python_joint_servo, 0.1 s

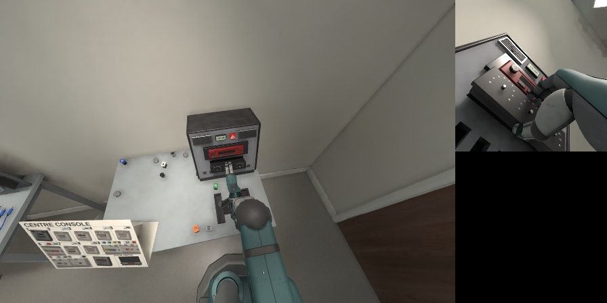R joints -99 80 91 -105 -1, -57 649 167, -14 96 -23, -5 22 97, 44, tips 15 16 125, 21 75 125, 4 75 126. Torso joints 707. Base. Head 90 55. Camera -60 246 888, 0 58 -82, 100 0 0
arm.servo_j([-1.727, 1.402, 1.586, -1.832, -0.019])
arm.gripper.move(0.044)
arm.move_thumb(0.015, 0.016, 0.125)
arm.move_index(0.021, 0.075, 0.125)
arm.move_middle(0.004, 0.075, 0.126)
torso.move(0.707)
base.move(0.000, 0.000, 0.000)
head.move(1.568, 0.954)

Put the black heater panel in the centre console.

arm.servo_j([-1.727, 1.406, 1.579, -1.838, -0.020])
arm.gripper.move(0.030)
arm.move_thumb(0.016, 0.039, 0.120)
arm.move_index(0.020, 0.061, 0.122)
arm.move_middle(0.004, 0.066, 0.123)
head.move(1.565, 0.954)
